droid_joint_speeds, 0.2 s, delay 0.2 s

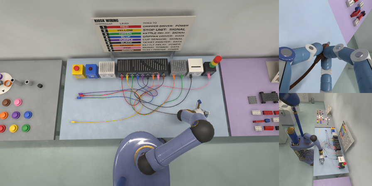R joints 59 47 18 127 46 -59 43, 339 -435 81, 10 -81 -57, -83 -38 40, 5, tips 0 -14 145, 4 3 141, -11 8 145. Torso joints 590. Base. Camera 189 38 1264, 26 0 -97, -3 -100 0

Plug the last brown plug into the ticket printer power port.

[0.21, -0.01, 0.01, -0.11, -1.17, 0.36, -0.03, 1.00, 0.000, 0.017, -0.010, -0.020, -0.008, -0.012, 0.025, -0.015, -0.020, 0.000, 0.000, 0.000, 0.00]
